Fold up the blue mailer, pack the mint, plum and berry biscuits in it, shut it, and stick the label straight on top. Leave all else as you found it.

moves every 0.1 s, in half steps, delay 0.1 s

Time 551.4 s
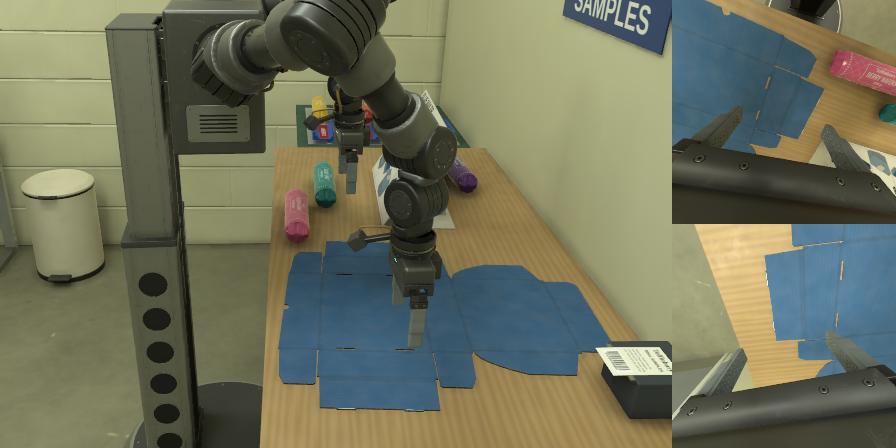C526 R534650476500600500487500599110e502530457 L511637593500600500487500599110e528532641

hold
R500496500 L500496500
R500484500e500484500 L500484500e500486500
R499470502e502470501 L499470502e500470500
R499456502e500458500 L499458502e500458500
R499446502e496452499 L499448502e499450502
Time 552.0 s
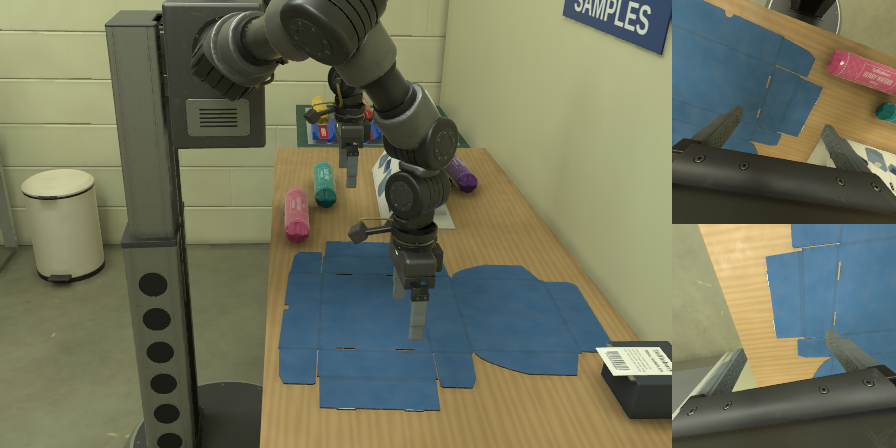C526 R534646476500600500487500599110e502527457 L511633593500600500487500599110e528529641

R500444500e494448501 L500444500e498446503
R498456499e499456502 L500456500e499456502
R500464500e502464501 L500464500e501464498
R502460501e500460500 L500460500e500460500
R500462500e500462500 L500462500e500462500
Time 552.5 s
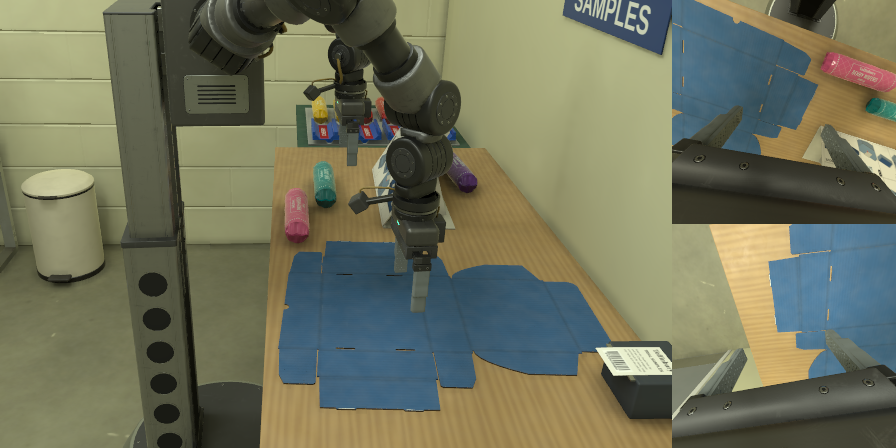C526 R534633476500600500487500599110e502515457 L511620593500600500487500599110e527517641

R497462500e500462500 L499464502e500464500
R499462502e501462498 L499462502e501462498
R502458501e503458500 L500458500e501458498
R500462500e503460500 L500460500e501460498
R500470500e506466499 L500470500e502468497
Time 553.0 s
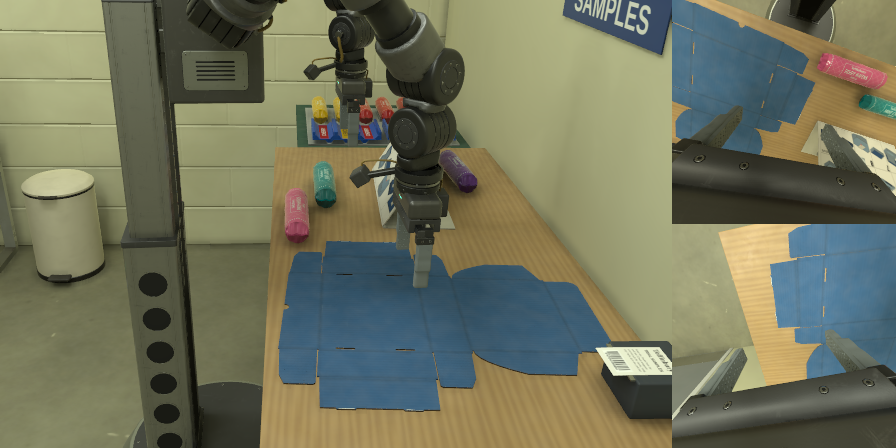C526 R534623476500600500487500599110e502505457 L511610593500600500487500599110e528506641

R500482500e503480500 L500484500e502482497
R500494500
hold
hold
L499498502
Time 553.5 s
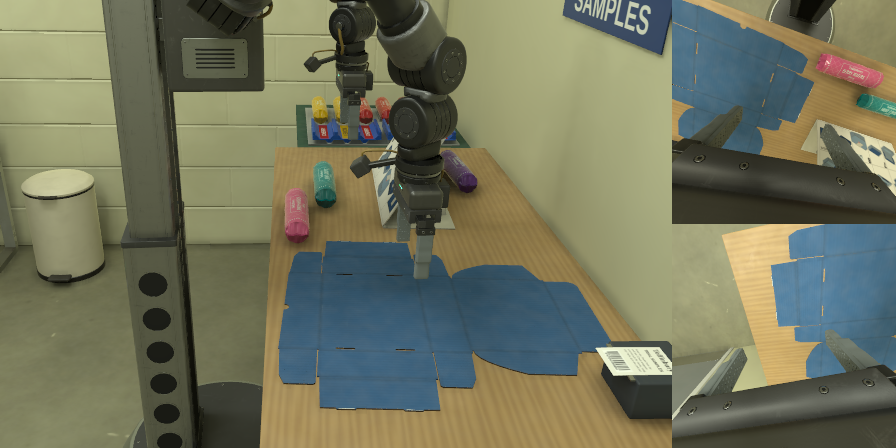C526 R534620476500600500487500599110e502500457 L511607593500600500487500599110e528502641

hold
B500500503
B500500510
B500500521
R502498504 B500500531
B500500541
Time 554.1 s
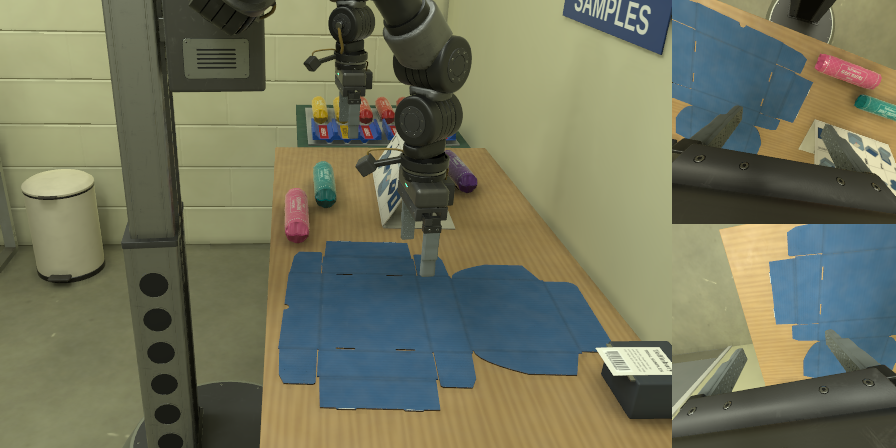C526 R538620478500600500484500599110e506500459 L511607595500600500484500599110e527502644

L501500506 B500500549
R500498503 B500500558
R500498503 B500500565
B500500570
B500500576
